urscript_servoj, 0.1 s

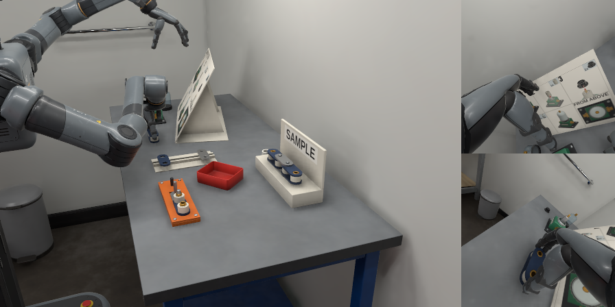R joints 55 19 -57 98 65 -66 -11, 479 171 34, 1 3 -100, 3 100 3, 76, tips 16 0 125, 28 92 125, 6 93 125, -13 40 59. L joints 83 88 -56 91 -91 76 -154, 592 282 321, 1 0 -100, -100 0 -1, 96, tips 17 13 122, 29 -106 123, 6 -107 125, -18 -107 121. Torso joints 644. Base. Camera 273 -1265 560, 31 86 -40, 94 -34 -2
servoj([0.9545, 0.3234, -0.9891, 1.7177, 1.1299, -1.1582, -0.1972]) # right
rq_move(54) # right
set_thumb([0.016, 0.000, 0.125]) # right
set_index([0.028, 0.092, 0.125]) # right
set_middle([0.006, 0.093, 0.125]) # right
set_ring([-0.013, 0.040, 0.059]) # right
servoj([1.4498, 1.5355, -0.9837, 1.5965, -1.5845, 1.3326, -2.6956]) # left
rq_move(0) # left
set_thumb([0.017, 0.013, 0.122]) # left
set_index([0.029, -0.106, 0.123]) # left
set_middle([0.006, -0.107, 0.125]) # left
set_ring([-0.018, -0.107, 0.121]) # left
set_torso([0.644])
set_base([0.000, 0.000, 0.0000])

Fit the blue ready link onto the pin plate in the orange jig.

servoj([0.9837, 0.3512, -0.9422, 1.7714, 1.1651, -1.2124, -0.1694]) # right
rq_move(93) # right
set_thumb([0.018, 0.027, 0.125]) # right
set_index([0.027, 0.078, 0.126]) # right
set_middle([0.006, 0.079, 0.124]) # right
set_ring([-0.013, 0.041, 0.058]) # right
servoj([1.4505, 1.5366, -0.9832, 1.5991, -1.5847, 1.3333, -2.6938]) # left
set_base([0.000, 0.000, -0.0004])
